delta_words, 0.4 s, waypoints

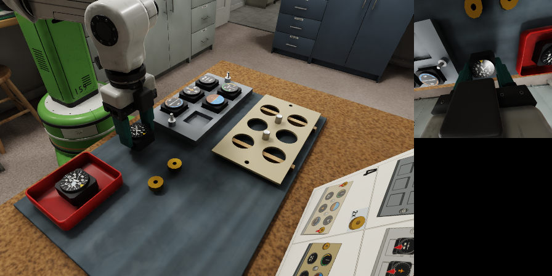R -136 365 428, 0 100 0, -55 0 -84, 53. Camera 421, 2 66 75, 100 -4 0

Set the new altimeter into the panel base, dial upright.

R right 20 up 44 away 14 close 6
